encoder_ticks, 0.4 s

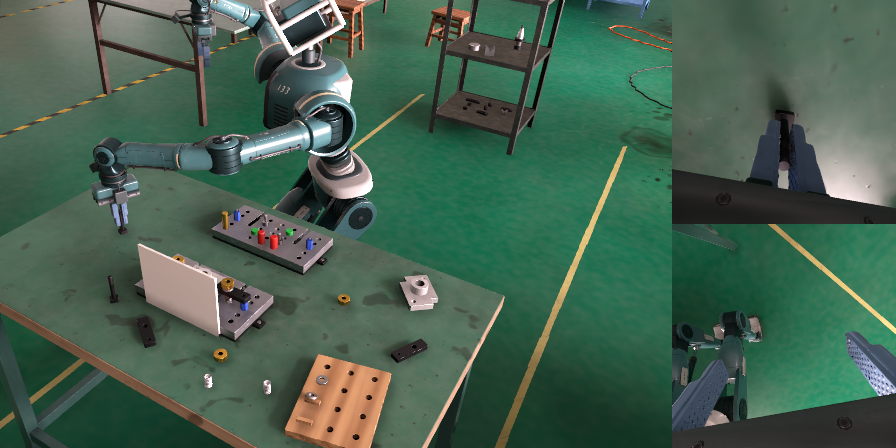R joints 40 101 -6 118 -64 116 -151, 269 -419 266, 0 0 -100, 0 -100 0, 110. L joints 89 20 -95 50 -87 85 -44, 616 180 41, 0 0 -100, -96 -27 0, 9. Torso joints 325. Base. Camera 589 1669 1003, -31 -77 -56, -94 34 5
2508,3197,1980,3388,1319,3365,333,110,3063,2273,962,2622,1060,3016,1550,9,325,0,0,2048

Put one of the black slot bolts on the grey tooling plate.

2511,3198,1978,3389,1319,3365,333,110,3087,2306,966,2695,1065,3036,1596,0,325,0,0,2048
